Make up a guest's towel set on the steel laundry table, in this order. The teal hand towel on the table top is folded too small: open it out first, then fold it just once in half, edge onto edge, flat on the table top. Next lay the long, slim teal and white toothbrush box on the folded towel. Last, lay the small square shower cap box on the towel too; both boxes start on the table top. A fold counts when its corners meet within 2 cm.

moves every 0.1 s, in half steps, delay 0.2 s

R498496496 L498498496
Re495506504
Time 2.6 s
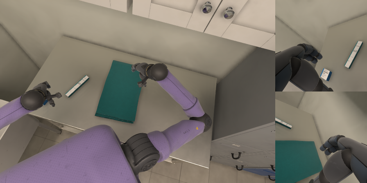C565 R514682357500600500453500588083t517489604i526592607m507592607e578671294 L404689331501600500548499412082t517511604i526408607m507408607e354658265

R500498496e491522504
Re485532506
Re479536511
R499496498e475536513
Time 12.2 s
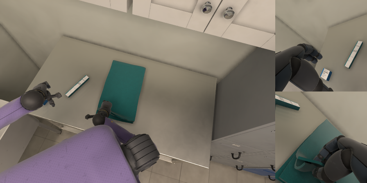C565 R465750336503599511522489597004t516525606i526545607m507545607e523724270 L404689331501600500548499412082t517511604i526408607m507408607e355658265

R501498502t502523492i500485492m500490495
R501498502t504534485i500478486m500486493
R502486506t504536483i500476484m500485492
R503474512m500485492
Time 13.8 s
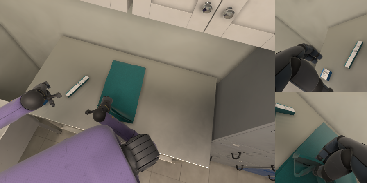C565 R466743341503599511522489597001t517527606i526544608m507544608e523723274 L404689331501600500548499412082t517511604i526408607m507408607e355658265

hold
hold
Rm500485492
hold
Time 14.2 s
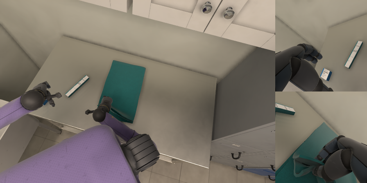C565 R466743341503599511522489597001t517527606i526544608m507544608e522723274 L404689331501600500548499412082t517511604i526408607m507408607e355658265

hold
hold
hold
hold
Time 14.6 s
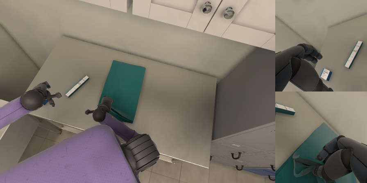C565 R466743341503599511522489597001t517527606i526543608m507543608e522723274 L404689331501600499548499412082t517511604i526408607m507408607e355658265

hold
hold
hold
hold
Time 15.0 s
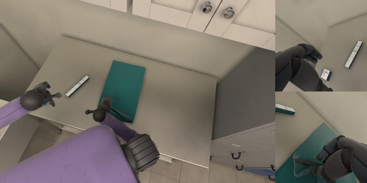C565 R466743341503599511522489597001t517527606i526543608m507543608e522723274 L404689331501600500548499412082t517511604i526408607m507408607e355658265

hold
hold
hold
hold
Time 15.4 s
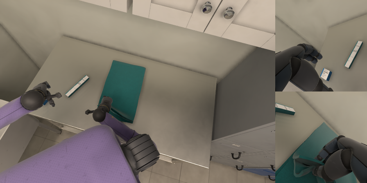C565 R466743341503599511522489597001t517527606i526543608m507543608e522723274 L404689331501600499548499412082t517511604i526408607m507408607e355658265

hold
hold
hold
hold
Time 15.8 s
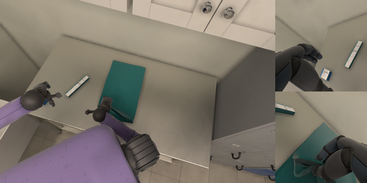C565 R466743341503599511522489597001t517527606i526543608m507543608e522723274 L404689331501600499548499412082t517511604i526408607m507408607e355658265

hold
hold
hold
hold
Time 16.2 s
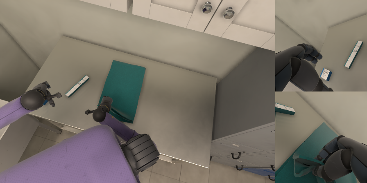C565 R466743341503599511522489597001t517527606i526543608m507543608e522723274 L404689331501600499548499412082t517511604i526408607m507408607e355658265

hold
hold
hold
hold
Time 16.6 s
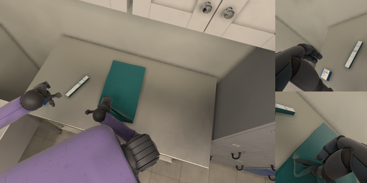C565 R466743341503599511522489597001t517527606i526543608m507543608e522723274 L404689331501600499548499412082t517511604i526408607m507408607e355658265

hold
hold
hold
hold
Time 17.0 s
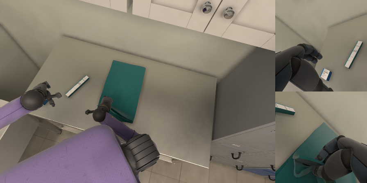C565 R466743341503599511522489597001t517527606i526543608m507543608e522723274 L404689331501600500548499412082t517511604i526408607m507408607e355658265

hold
hold
R506498493498496501500
R513500486494492501500
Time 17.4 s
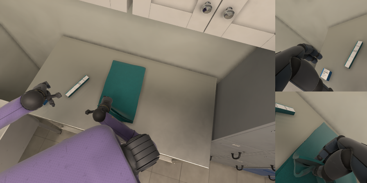C565 R466743341503599511522489597001t517527606i526543608m507543608e522723274 L404689331501600500548499412082t517511604i526408607m507408607e355658265

R527502477487486501500
R538504471483480501500
R546506465478476501500
R551506461477474501500t504536482
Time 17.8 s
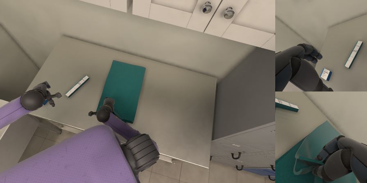C565 R471744336501600502511498599001t517527607i526543608m507543608e530722272 L404689331501600500548499412082t517511604i526408607m507408607e355658265

R552504460478472501500
R553504462480470500500e578466495
R556504463484468498500
R560502463488468497500
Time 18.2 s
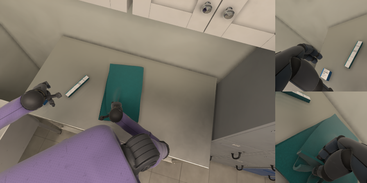C565 R483746328502599486490514599001t518527607i526543608m507543608e546716270 L404689331501600500548499412082t517511604i526408607m507408607e355658265

R563500464490466498500
R563500464492464497500
R563500464492464497500
R563498464492464497500
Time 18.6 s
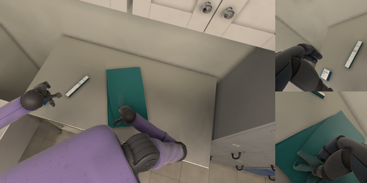C565 R497747320509597480466522591001t518527607i526543608m507543608e565704267 L404689331501600499548499412082t517511604i526408607m507408607e355658265

R564498466494466496500
R564500466494466496500
R566500465494466496500
R570498465495470498500e533432464
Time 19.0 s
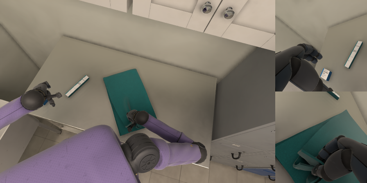C565 R511747313517596478443528578001t519526607i526543608m507543608e579685264 L405689331501600499548499412082t517511604i526408607m507408607e355658265

R576498465497472499500e516456430
R583498464499474498500e501474410
R585498465501476497500e486490402
R586498467501476497500e471510402
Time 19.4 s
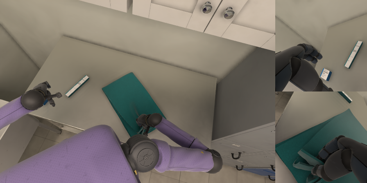C565 R528747306522595480428530563001t519526607i526543608m507543608e583674250 L405689331501600499548499412082t517511604i526408607m507408607e355658265

R586500467499476498500e463520414
R586500467500476500500e464516431
R579498470500478500500e472510449
R569498473501482497500e476510465
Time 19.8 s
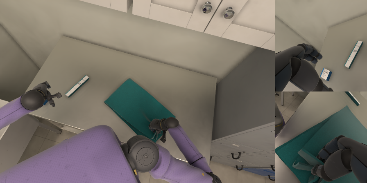C565 R547747299525595484419530550001t520527607i526543608m507543608e576676230 L404689331501600499548499412082t517511604i526408607m507408607e355658265

R550498480501486497500e484508478
R531498487499490498500e492506491
R515498494e497504497
R505498496500498500500
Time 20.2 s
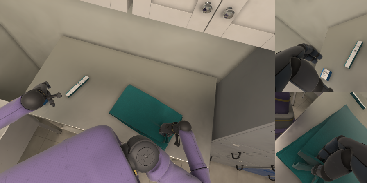C565 R559747295528595487414531541001t520527607i526543608m507543608e572678225 L405689331501600499548499412082t517511604i526408607m507408607e355658265

hold
hold
hold
hold
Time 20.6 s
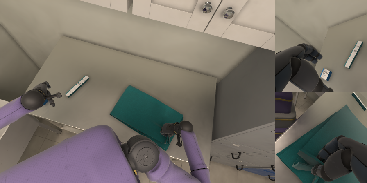C565 R560747295527595487414530540001t520527607i526543608m507543608e572678224 L405689331501600499548499412082t517511604i526408607m507408607e355658265

hold
hold
hold
hold
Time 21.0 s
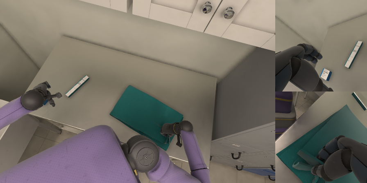C565 R560747295528595487414530540001t520527607i526543608m507543608e572678224 L405689331501600499548499412082t517511604i526408607m507408607e355658265

hold
hold
hold
hold
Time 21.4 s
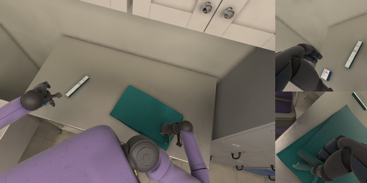C565 R560747295528595487414531540001t520527607i526543608m507543608e572678224 L404689331501600499548499412082t517511604i526408607m507408607e355658265

hold
hold
hold
hold
